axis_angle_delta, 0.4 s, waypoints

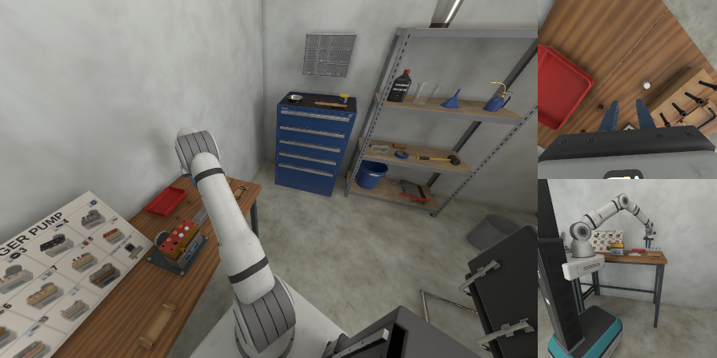R 699 -226 879, 0 0 -100, -38 -92 0, 30. Base. Head -51 40. Camera -23 84 1496, 48 -59 -64, -77 -63 0

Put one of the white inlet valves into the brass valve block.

position: 0.2 -4.8 -2.9; rotation: -0.95 0.03 -0.31 0.1
base: 0.0 0.0 0.0
